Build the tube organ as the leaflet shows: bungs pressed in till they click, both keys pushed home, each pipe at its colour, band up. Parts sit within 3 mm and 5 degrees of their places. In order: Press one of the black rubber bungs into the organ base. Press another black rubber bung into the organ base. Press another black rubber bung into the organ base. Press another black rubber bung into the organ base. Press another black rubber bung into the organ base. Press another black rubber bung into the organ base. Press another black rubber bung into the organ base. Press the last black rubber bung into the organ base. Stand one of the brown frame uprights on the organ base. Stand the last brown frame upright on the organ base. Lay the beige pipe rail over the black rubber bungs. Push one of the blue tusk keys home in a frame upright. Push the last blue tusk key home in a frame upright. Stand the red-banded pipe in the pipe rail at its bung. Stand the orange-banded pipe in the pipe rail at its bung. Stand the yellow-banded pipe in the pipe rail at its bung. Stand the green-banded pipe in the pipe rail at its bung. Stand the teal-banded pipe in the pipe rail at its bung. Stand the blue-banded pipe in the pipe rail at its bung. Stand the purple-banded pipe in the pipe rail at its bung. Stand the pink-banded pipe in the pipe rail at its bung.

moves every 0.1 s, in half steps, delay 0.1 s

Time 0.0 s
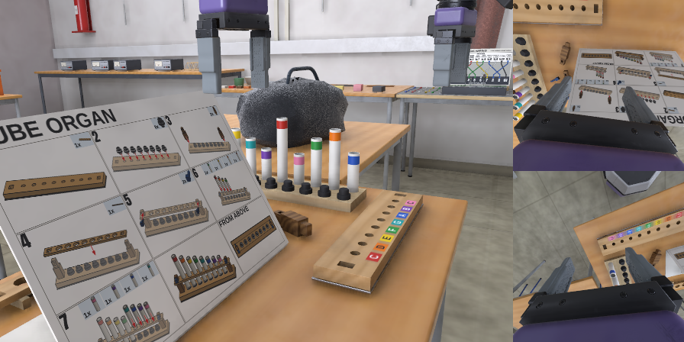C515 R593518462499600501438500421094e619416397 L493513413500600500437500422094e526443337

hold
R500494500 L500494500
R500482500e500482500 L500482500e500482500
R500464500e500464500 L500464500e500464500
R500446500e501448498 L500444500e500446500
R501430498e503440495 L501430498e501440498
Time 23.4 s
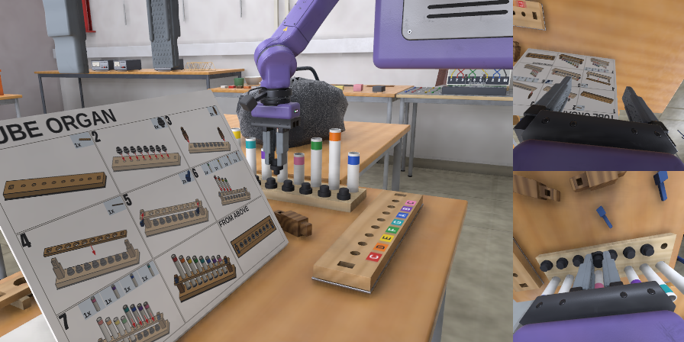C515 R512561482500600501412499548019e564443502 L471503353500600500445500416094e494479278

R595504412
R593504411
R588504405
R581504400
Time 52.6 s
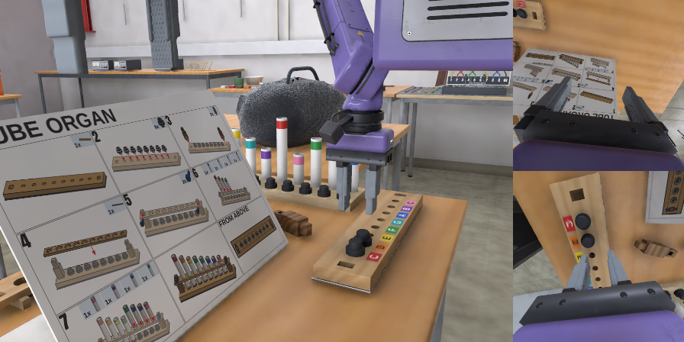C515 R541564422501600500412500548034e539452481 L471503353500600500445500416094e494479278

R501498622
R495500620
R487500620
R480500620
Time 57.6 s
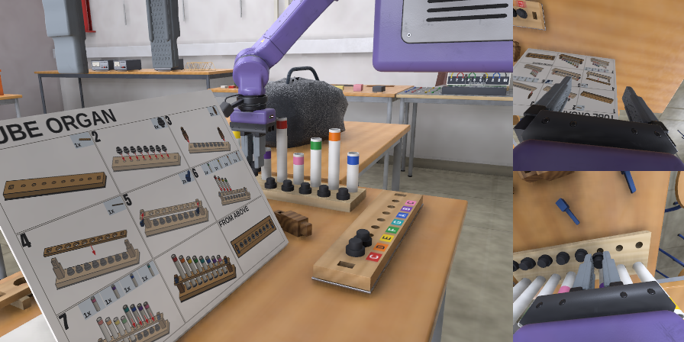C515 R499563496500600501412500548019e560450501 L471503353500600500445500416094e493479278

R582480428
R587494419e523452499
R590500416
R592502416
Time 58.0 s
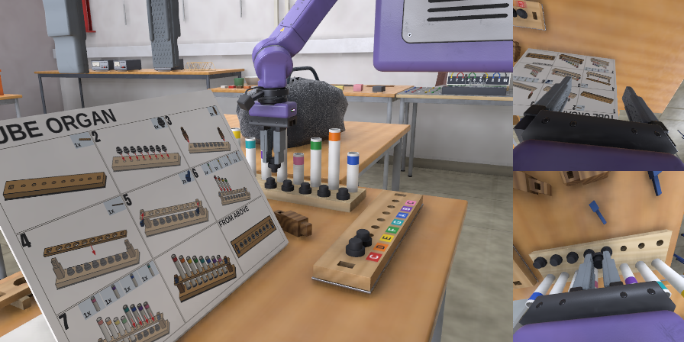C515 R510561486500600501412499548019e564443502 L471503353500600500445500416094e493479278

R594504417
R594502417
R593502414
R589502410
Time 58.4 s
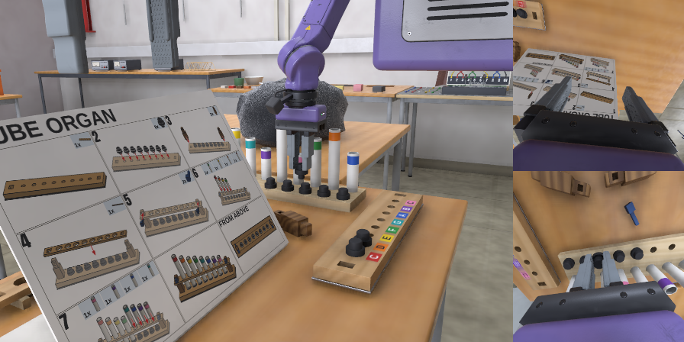C515 R524561473500600501412500548019e565438500 L471503353500600500445500416094e494479278

R582502406
R574504403
R568504398
R557504393
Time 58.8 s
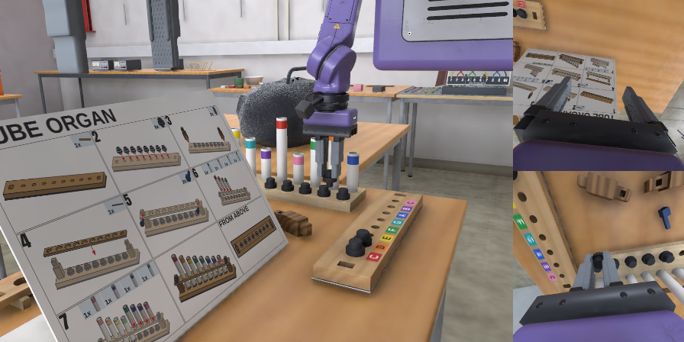C515 R537562459501600501412500548019e563436498 L471503353500600500445500416094e494479278

R547504386
R533502382
R521500378
R512498377
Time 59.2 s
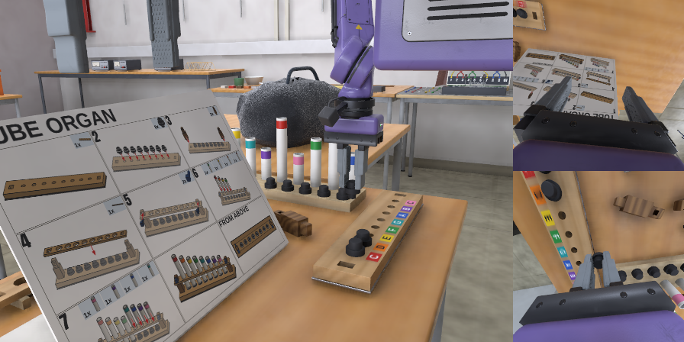C515 R544562442501600501412500548019e556441495 L471503353500600500445500416094e494479278

R509498378
R507506391
R506516410
R504530442
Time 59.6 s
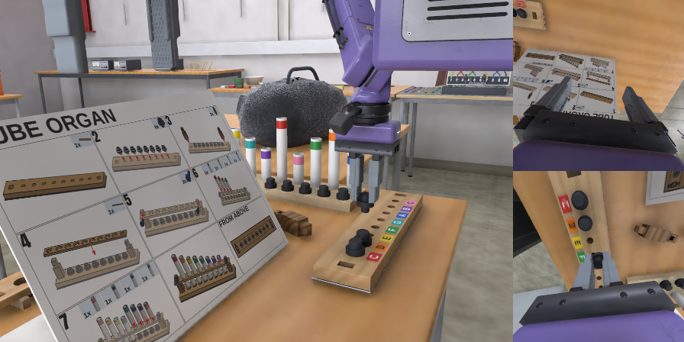C515 R546562425501600501412500548019e544448486 L471503353500600500445500416094e494479278

R503536468
R501530488
hold
hold
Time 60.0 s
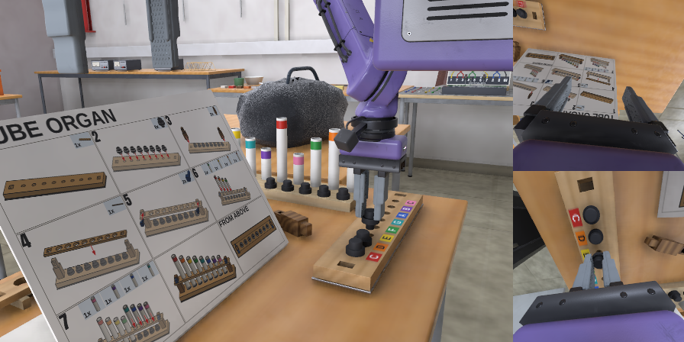C515 R546567419501600501412500548019e538456481 L471503353500600500445500416094e494479278

hold
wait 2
R500502500
R500504500
R498506499
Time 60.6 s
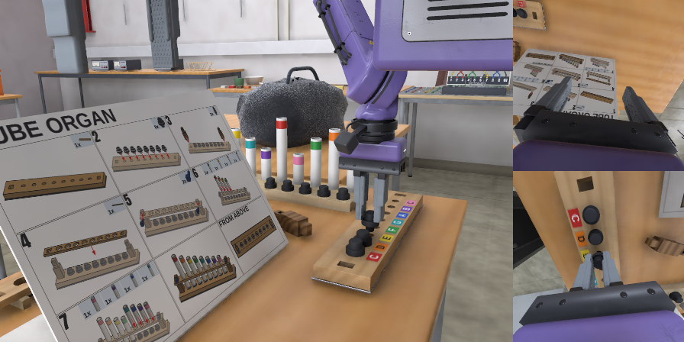C515 R546568419501600501412500548019e538456481 L471503353500600500445500416094e494479278

R498508499
R500510500
R502510501
R503508502
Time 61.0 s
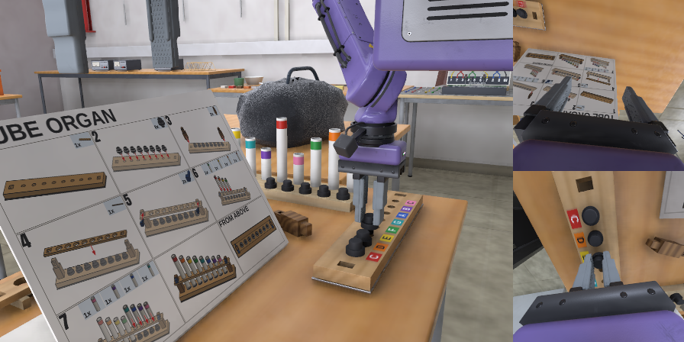C515 R546569419501600501412500548019e538457480 L471503353500600500445500416094e494479278

R503508502
hold
hold
R502502501500500500500
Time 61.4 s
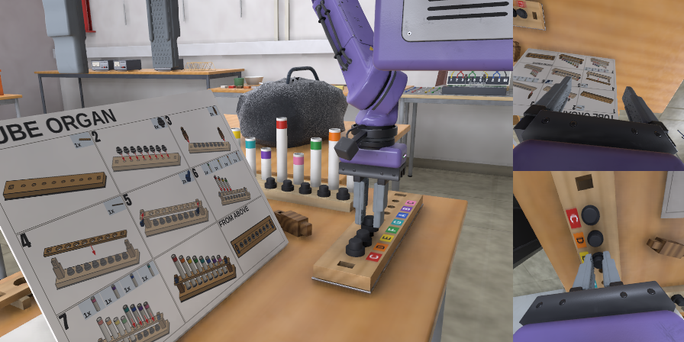C515 R546570419500600501412500548019e538458480 L471503353500600500445500416094e494479278

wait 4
R502502501
R502504501
R502506501
hold
hold
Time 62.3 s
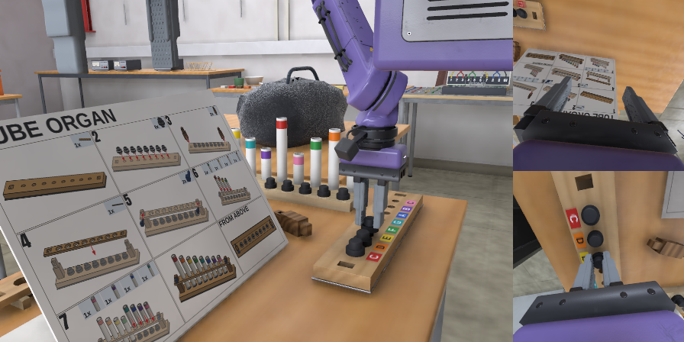C515 R546570419500600501412500548019e538458480 L471503353500600500445500416094e494479278

hold
R502504501
hold
R502504501
hold
R502504501
R502504501
hold
R502504501
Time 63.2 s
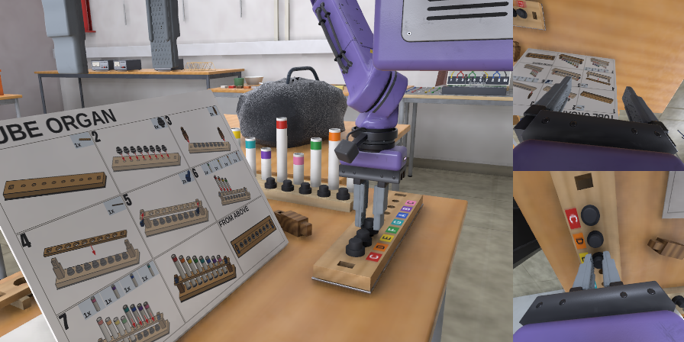C515 R546571419500600501412500548019e538459480 L471503353500600500445500416094e494479278

hold
R502506501
R500504500
R502504501
R501504503
hold
R501506503
hold
R499506502
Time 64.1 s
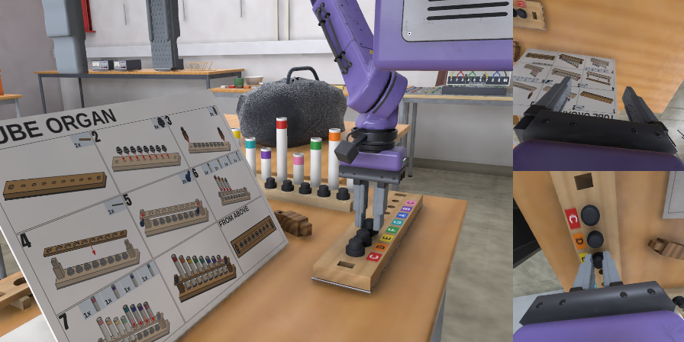C515 R546571419500600500412500548019e538459480 L471503353500600500445500416094e494479278

R499506502
R499508502
hold
R499510502
hold
R499510502
R499510502501500498500
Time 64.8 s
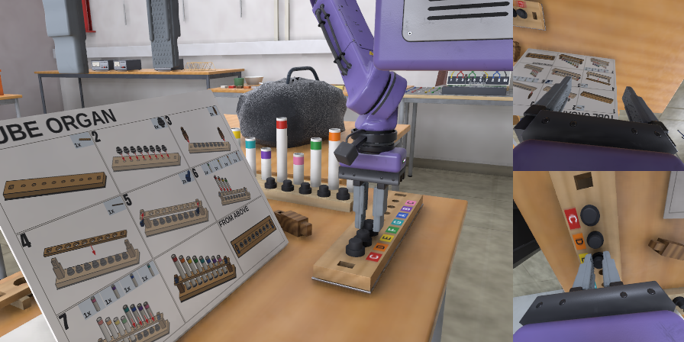C515 R546572419500600501412500548019e538459480 L471503353500600500445500416094e494479278

R499510502
R501512503
hold
R501512503501500498500
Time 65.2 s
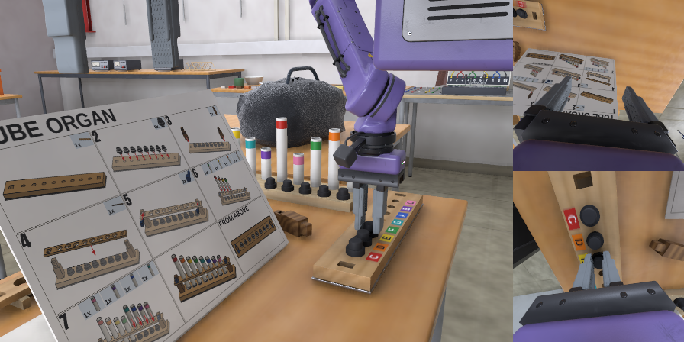C515 R546573419501600501412500548019e537460480 L471503353500600500445500416094e494479278

hold
R502514501
R502516501501500498500
hold
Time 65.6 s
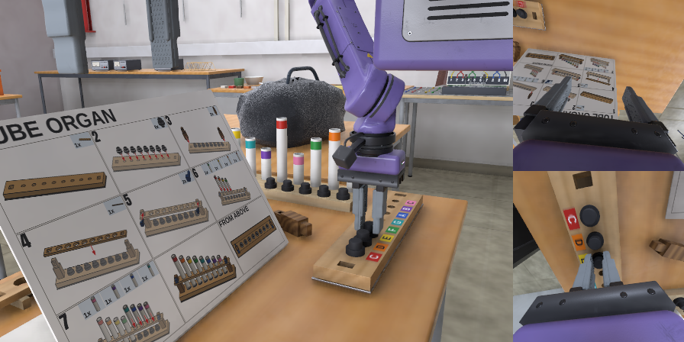C515 R546573419502600502412501548019e537460479 L471503352500600500445500416094e494479278

R501514503501500498500
R501512503501500498500
hold
R500500500500500500500
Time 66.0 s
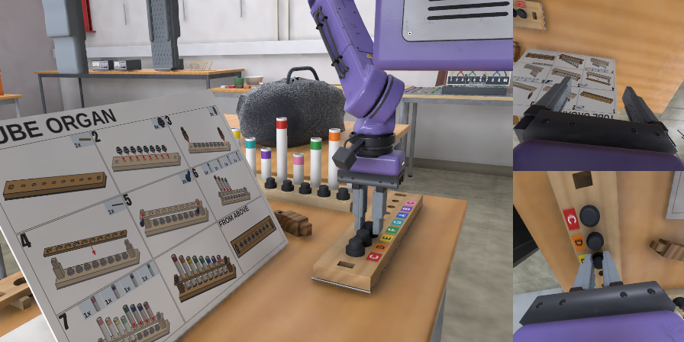C515 R546573419502600503412501548019e537460479 L471503353500600500445500416094e494479278

hold
hold
hold
hold
hold
